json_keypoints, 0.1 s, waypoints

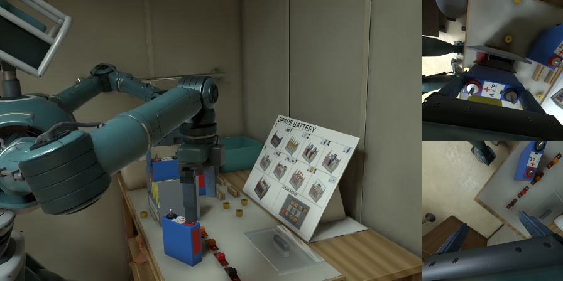R 366 -334 1002, -1 0 -100, 60 80 -1, 110. L 414 163 929, -2 1 -100, 100 0 -2, 100. Base. Camera 158 -999 1289, 32 92 -23, 94 -34 -5
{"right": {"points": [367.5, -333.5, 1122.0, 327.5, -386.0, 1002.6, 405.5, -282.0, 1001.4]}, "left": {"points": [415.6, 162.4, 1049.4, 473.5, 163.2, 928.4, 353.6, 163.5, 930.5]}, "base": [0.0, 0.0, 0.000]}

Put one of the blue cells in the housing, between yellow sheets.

{"right": {"points": [367.3, -333.6, 1122.2, 327.4, -386.1, 1002.7, 405.3, -282.1, 1001.7]}, "left": {"points": [417.4, 162.2, 1038.6, 468.6, 163.3, 917.0, 358.8, 163.5, 920.4]}, "base": [-0.3, -0.1, 0.001]}
